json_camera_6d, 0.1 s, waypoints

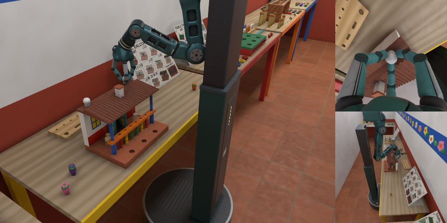R -197 -154 1268, -1 85 53, 97 14 -21, 24, tips 0 -20 152, 18 10 152, -17 10 152. Base. Camera 774, 0 -85 -53
{"arm": {"position": [-0.197, -0.154, 1.268], "rotation": [0.247, -0.510, 0.824, 0.969, 0.137, -0.206], "gripper": 0.024, "thumb": [0.000, -0.020, 0.152], "index": [0.018, 0.010, 0.152], "middle": [-0.017, 0.010, 0.152]}, "base": [0.000, 0.000, 0.000]}

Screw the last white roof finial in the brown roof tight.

{"arm": {"position": [-0.196, -0.154, 1.268], "rotation": [0.323, -0.498, 0.805, 0.946, 0.176, -0.270], "gripper": 0.009, "thumb": [0.000, -0.012, 0.148], "index": [0.008, 0.004, 0.147], "middle": [-0.007, 0.003, 0.147]}, "base": [0.000, 0.000, 0.000]}
